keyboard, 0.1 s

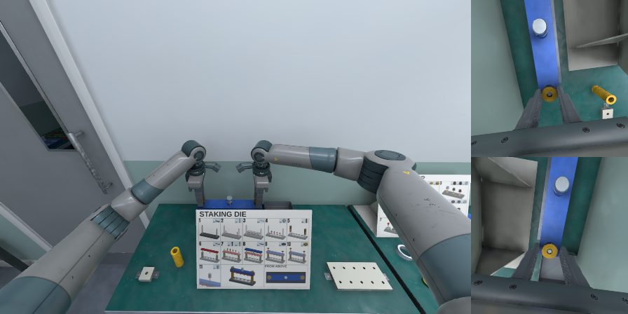R 100 570 507, 0 100 0, 0 0 100, 46. L -156 570 510, -1 100 0, 1 0 -100, 34. Base. Camera 1549, 0 55 84, 100 0 0

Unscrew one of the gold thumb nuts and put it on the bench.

L> w1 x3
